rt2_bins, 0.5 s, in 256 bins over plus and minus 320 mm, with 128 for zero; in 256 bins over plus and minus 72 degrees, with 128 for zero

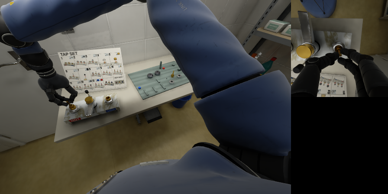R 589 303 139, -3 9 -100, -4 99 9, 0, tips 0 -12 176, 15 12 178, -15 5 176. Base. Camera 130 -22 590, 62 -18 -77, -28 -96 0

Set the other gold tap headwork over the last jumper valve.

0 128 128 128 128 128 128 222 128 124 128 128 131 128 128 133 129 128 128 128
